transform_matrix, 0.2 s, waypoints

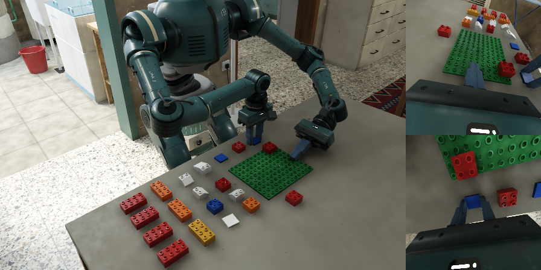R 363 -24 12, 0 0 -100, -2 -100 0, 31. L 515 -10 21, -1 -92 -40, -100 1 -1, 0. Base. Camera 952 -687 626, -66 50 -56, 63 78 -4
right matrix: 1.000 -0.023 0.004 0.363 -0.023 -1.000 -0.001 -0.024 0.004 0.001 -1.000 0.012; gripper: 0.031
left matrix: -0.012 -1.000 -0.009 0.515 -0.402 0.013 -0.915 -0.010 0.915 -0.007 -0.402 0.021; gripper: 0.000
base: 0.000 0.000 0.000

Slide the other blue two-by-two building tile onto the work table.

right matrix: 1.000 -0.023 0.002 0.364 -0.023 -1.000 0.000 -0.024 0.002 0.000 -1.000 0.010; gripper: 0.000
left matrix: -0.008 -1.000 -0.011 0.514 -0.422 0.013 -0.907 -0.009 0.907 -0.002 -0.422 0.010
